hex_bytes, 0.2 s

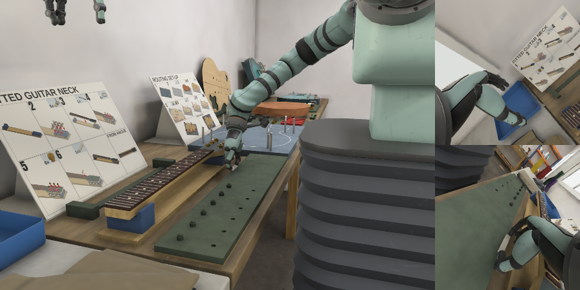R 46 321 1024, 0 100 1, -40 1 -91, 24, tips 13 14 91, 13 64 91, 6 37 55. L -227 -61 631, 0 100 0, 94 0 -33, 70, tips 12 2 105, 18 -80 105, 3 -81 105. Base. Camera 329, 0 24 97, 100 0 0

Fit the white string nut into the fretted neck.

89C7F0803800800800E3D800800800800800800800800800800800800800800800224800800800800800800800800800800800800
